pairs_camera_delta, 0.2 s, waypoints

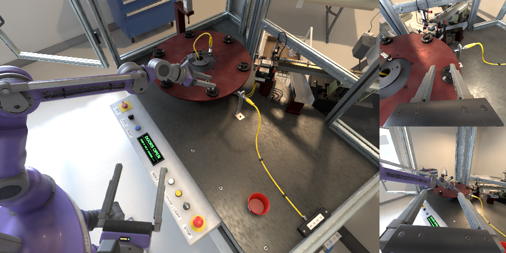R -103 95 441, 5 -81 59, 99 10 5, 80. L 86 -188 882, 80 6 59, 32 79 -52, 38. Camera 849, -4 -53 -84

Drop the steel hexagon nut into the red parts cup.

R: position x=+0 y=+0 z=+0 | L: position x=-14 y=-19 z=+21 rotation rx=+0.5 ry=+0.4 rz=-2.6
